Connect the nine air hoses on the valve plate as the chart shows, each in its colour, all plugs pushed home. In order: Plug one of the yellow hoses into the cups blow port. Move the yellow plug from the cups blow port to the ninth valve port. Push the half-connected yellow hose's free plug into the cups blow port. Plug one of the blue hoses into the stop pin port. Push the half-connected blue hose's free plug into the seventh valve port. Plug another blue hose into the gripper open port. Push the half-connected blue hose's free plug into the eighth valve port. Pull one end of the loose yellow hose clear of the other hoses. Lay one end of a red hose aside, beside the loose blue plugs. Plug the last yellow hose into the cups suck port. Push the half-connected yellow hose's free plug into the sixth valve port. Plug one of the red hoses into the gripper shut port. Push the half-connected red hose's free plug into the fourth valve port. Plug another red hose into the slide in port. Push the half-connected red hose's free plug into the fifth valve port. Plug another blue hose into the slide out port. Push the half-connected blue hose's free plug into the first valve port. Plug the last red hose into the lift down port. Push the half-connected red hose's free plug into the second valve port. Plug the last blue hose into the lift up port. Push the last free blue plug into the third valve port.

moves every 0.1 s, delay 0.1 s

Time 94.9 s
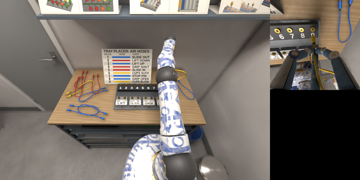C550 R564640406513596476585477452005t500488648i507506647m491506648e536585342 E500550

R502504501504522499500
R501504501503522499500
R501505500503522500500
R502506500503522500500
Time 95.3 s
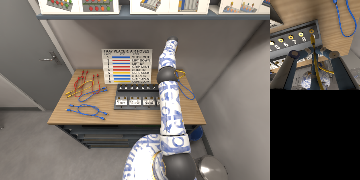C550 R564642406507597477565479427005t500488648i507506647m491506648e537584341 E500550

R501505500503521500500
R502504501502520500500
R501503501501517500500
R501502500501513500500
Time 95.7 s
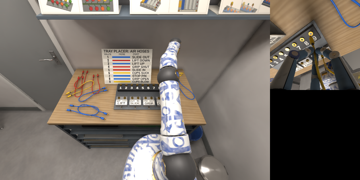C550 R565644406500598480540481410005t500488648i507506647m491506648e538584341 E500550

R500501500500507500500
hold
R500500500500500500500
hold
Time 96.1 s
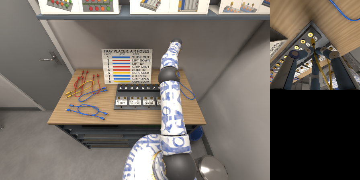C550 R565645406498598480532481407005t500488648i507506647m491506648e538584341 E500550

hold
hold
hold
R501503506
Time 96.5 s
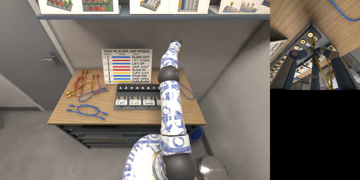C550 R565645406498598480532482407005t500488648i507506647m491506648e538583341 E500550

R501505511
R502505508
hold
R499500500
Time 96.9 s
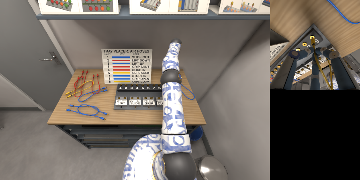C550 R565646409498598480532482407005t500488648i507506647m491506648e542589343 E500550

hold
hold
hold
hold
R499501499
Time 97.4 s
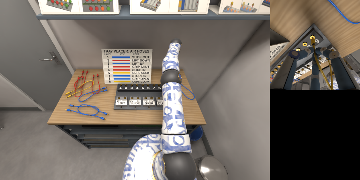C550 R565646409498598480532482407005t500488648i507506647m491506648e542589343 E500550

R498503498
R497505498
R498504498
R499504498
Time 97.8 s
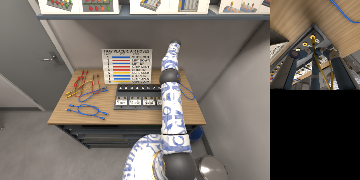C550 R564648408498598480532482407005t500488648i507506647m491506648e540588343 E500550

R499503499
R499503499
R499504499
hold
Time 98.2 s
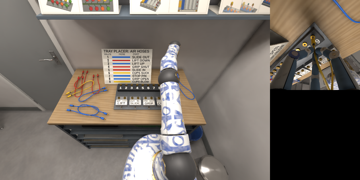C550 R564650408498598480532482407005t500488648i507506647m491506648e538587342 E500550

hold
hold
hold
R501500501
R503501502
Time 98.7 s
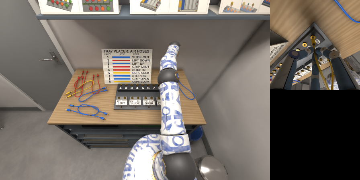C550 R564650408498598480532482407005t500488648i507506647m491506648e538587343 E500550

R505502502
R504503502
R502505501
R500506501
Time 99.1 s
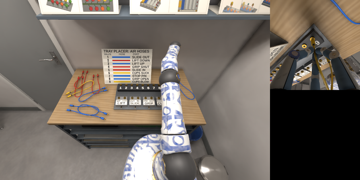C550 R565651409498598480532482407005t500488648i507506647m491506648e541590343 E500550

R500507500
R500508500
R500509500
R500509501
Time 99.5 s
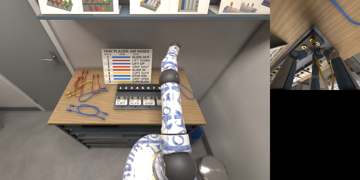C550 R565653409498598480532482407006t500489647i507506647m490508648e540590344 E500550

R500509501
R500509501
R500509500
R500508500
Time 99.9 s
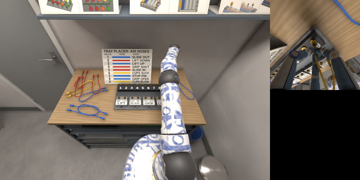C550 R565655409498598480532482407007t500489647i507506647m488508649e540591344 E500550

hold
hold
hold
R501498501
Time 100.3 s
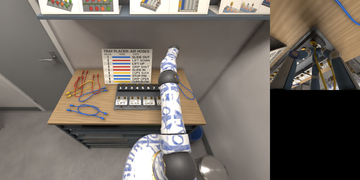C550 R565656409498598480532482407007t500490647i507506647m488509649e540591344 E500550

R501493500
R501489500
R500487500
R500492501
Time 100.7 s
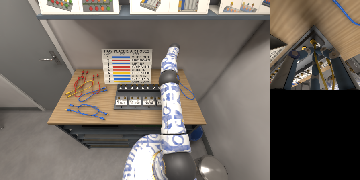C550 R565653409498598480532482407006t500489648i508506647m490507648e541590343 E500550

hold
hold
hold
hold
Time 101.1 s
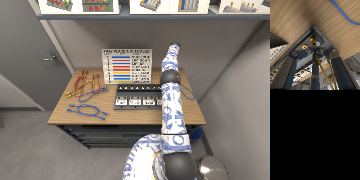C550 R565651409498598480532482407005t500488648i508505647m492507648e541590343 E500550

hold
Rt500500499i502500500m499499499
Rt500494499i508503500m493502499
Rt500493498i510504499m491502498
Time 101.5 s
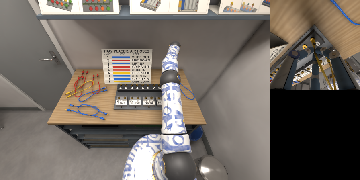C550 R565651409498598480532482407006t500488647i508506647m491507647e541590343 E500550

Rt500493499
Rt500498500i503502500m494502499
hold
Ri498500501
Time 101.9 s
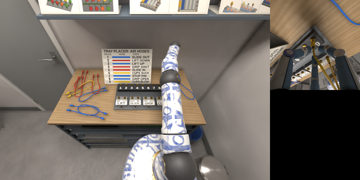C550 R565651409498598480532482407023t500482646i517509646m482509646e541590343 E500550

Rm501500500
hold
Rm502499501
R500500500m503499501
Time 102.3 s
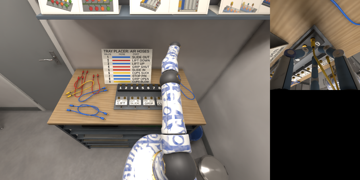C550 R565651409498598480532482407022t500482646i515509647m482510646e541590343 E500550

R500507500505500499500
R501516499510500499500m503498500e469475492
R500521497512500498500
R501522497512500497500m501499500
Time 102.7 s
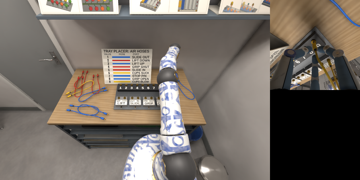C550 R566656409499599489532490406020t500482646i515509647m484509647e532583341 E500550

R501514498508500498500
R500505499
hold
R500500500
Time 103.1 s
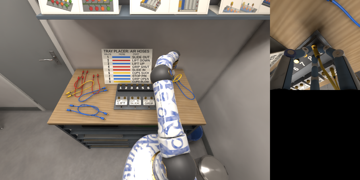C550 R566661409501600498532498405019t500482646i515509647m484508647e528580339 E500550

Rm501501499
hold
hold
Rt500504500i496497500m505497500
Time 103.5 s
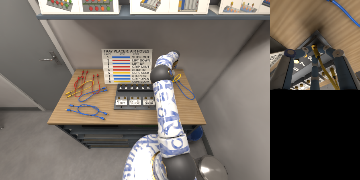C550 R566661409501600498532498405019t500482646i515509647m485509646e528580339 E500550

Rt500505500m504497500
Ri495497500
Rt500505500i500500499m499501499
Rt500505500i500501499
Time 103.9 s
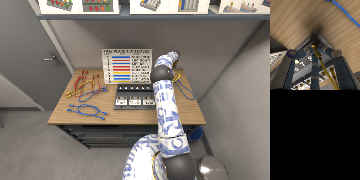C550 R566661409501600498532498405013t500487646i513507648m486507647e528580339 E500550

Rt500505500
Rt500505500
Rt500505500
Rt500502499i495498498m504498499
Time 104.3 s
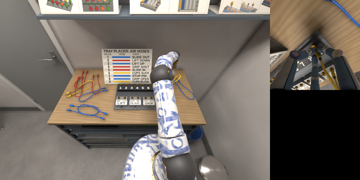C550 R566661409501600498532498405011t500493647i514508647m485509646e528580339 E500550

Rt500506496i488493494m511494495
Rt500511492i481489489m518490490
Rt500513491i480489486m520489487
Ri482491488
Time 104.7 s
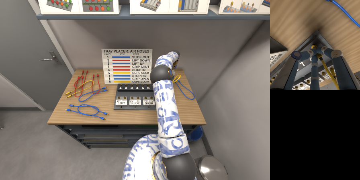C550 R566661409501600498532498405000t500498644i509505645m490504644e528580339 E500550

Rt500511493i483490488m515492490
hold
hold
hold
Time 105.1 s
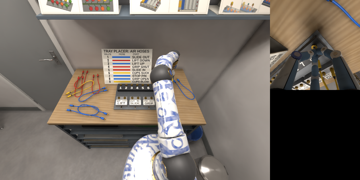C550 R566661409501600498532498405000t500498643i507505644m492505643e528580339 E500550

hold
hold
R500502500t500496503i502500502m497502503
R500505500t500498503i500499502m499501503
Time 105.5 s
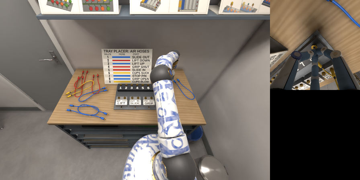C550 R566661409501600498532498405000t500498643i508505644m492505643e528580339 E500550

R500505500i500499502
R500504500i497498500m503499501
R500503500i495498500m504498501
R500503500i494497499m505498500
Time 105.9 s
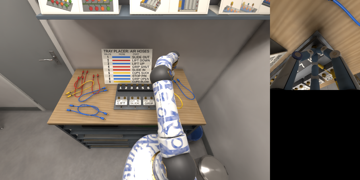C550 R565663409501600498532498405002t500496646i510505647m490506647e528581340 E500550

Ri494497499m506497499
Rt500505498i493496496m507496496
R500500500t500512494i485492490m515492490
Rt500518489i477488483m522488483
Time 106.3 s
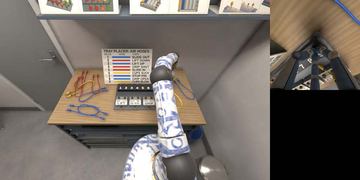C550 R565664409501600498532498405000t500496647i507504647m494505647e528581340 E500550

Rt500518489i477487483m522487483
R500501500
R500502500
R500502500
hold
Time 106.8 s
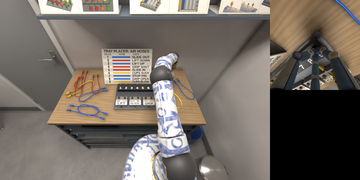C550 R565665409501600498532498405000t500496646i506505647m494505646e528581340 E500550

hold
hold
R500499500
R500498500
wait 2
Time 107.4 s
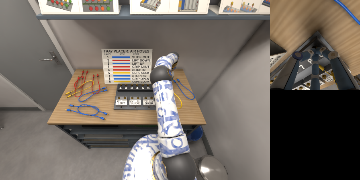C550 R565664409501600498532498405000t500496646i506505647m494505646e528581340 E500550

hold
R501485498502496501500t500514491i481488485m518488486
R502471496504493502500t500500496i494495493m505495494
R505466493505492502500t500485500i509504499m491504499
R509471490504493501500t500481500i514508500m486507500
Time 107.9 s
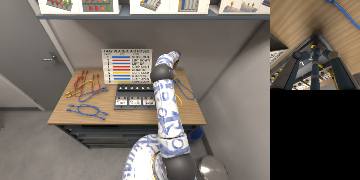C550 R566657408499600502538502407000t500494645i507504646m493504646e528573336 E500550

R514478485503495500500t500483502m487508502
R518484481
R517490482
R514494487
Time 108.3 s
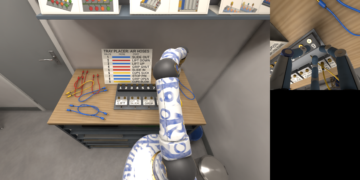C550 R572648402499600506543506410030t500476647i520512646m480511647e530565331 E500550

R508497493
hold
hold
hold
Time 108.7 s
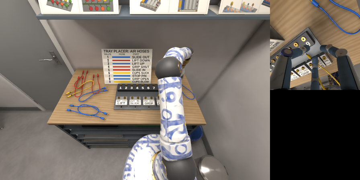C550 R575647399499600506543506410032t500476647i520512646m480512647e530564330 E500550

R490500494499492500500t500501500i500499500
R480499489498484499500
R474498487498481498500
R474498487498481498500
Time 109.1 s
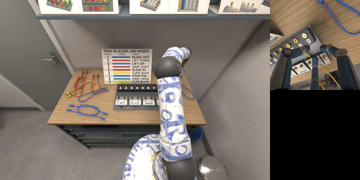C550 R570647397499600504556504417031t500477647i521511646m480512647e527560327 E500550

R474499487498481498500
R474499485497481498500
R476502478497483499500
R479505473498486499500
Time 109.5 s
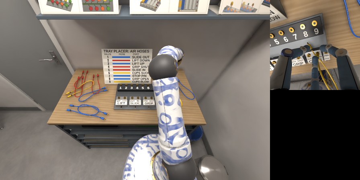C550 R559646391501600501577500436031t500477647i520511646m480512647e521555321 E500550

R486506474499492500500e489488484
R493506479499497500500
R498504488
hold
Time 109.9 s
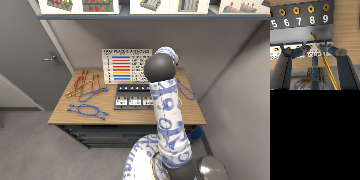C550 R554649381502600500583499444031t500477647i520511646m480512647e518550315 E500550

hold
hold
R506506496t500503500i498499500m503498500
R511512491t500504498i495498498m505497498
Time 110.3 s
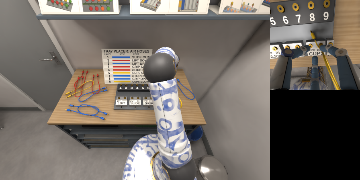C550 R554649381502600500583499444031t500477647i520511646m480512647e518551316 E500550

R513517490t500515493i482490491m518489490
R511520492t500501500i499500500m502499500
R507523495t500509497i489493495m512493494
R504523498t500494504i507504505m492505505
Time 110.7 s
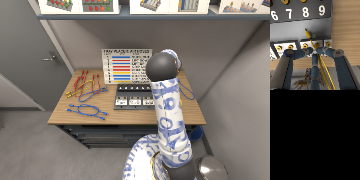C550 R558657377501600500583499444010t500485644i511506643m490505643e520552318 E500550

R502515499
Ri507506504m492507505
Rm495505503
R500500500500500500500i501501500m499501500
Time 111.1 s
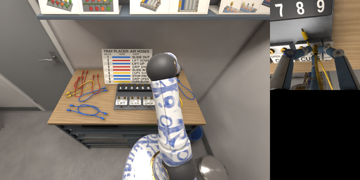C550 R559663376502600500583499444022t500481647i517510647m483510647e521554320 E500550

Rt500503500i497498500m503498500
Rt500505500i496497500m505496499
Rt500505500i496497500
Rt500505500i495497500m505497500
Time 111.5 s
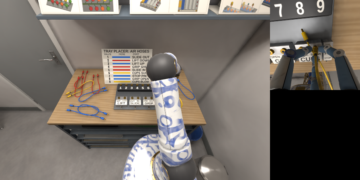C550 R559663376502600500583498444017t500484647i515508647m485508647e521554320 E500550

Rt500505500i495497500m505498500
Rt500505500i495497500m500501500
Rt500505500i499500500m500500499
Rt500507496i489494494m512493494
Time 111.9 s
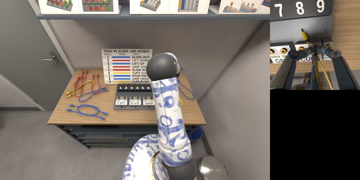C550 R559662377502600500583499444011t500489647i512507648m486508648e521554320 E500550

R500500500t500513492i482490488m521488488
Rt500514491i480488486m522487486
Rm521488487
Rt500513492i481490487
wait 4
R500498501
hold
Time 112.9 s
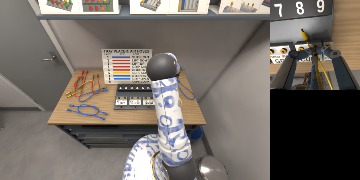C550 R559663376502600500583498444008t500490646i510506646m488507647e521554320 E500550

Rt500514492i479490486m522488486
Rt500516491i477488484m524487484
Rt500518489i475487482m527486481
Rt500519488i474487480m528485480
R500496500
R500493501
R500489501
